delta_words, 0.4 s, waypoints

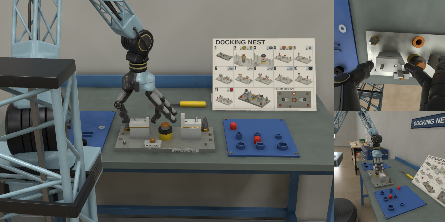R -103 666 1472, -1 100 -1, 100 1 -5, 78, tips 0 -52 175, 30 119 162, 0 50 178, -30 119 162. Base. Camera 750, 0 40 92, 100 1 0

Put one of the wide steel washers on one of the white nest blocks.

R up 25 open 1t500500500i500505495m500501500r500506495 B500500500
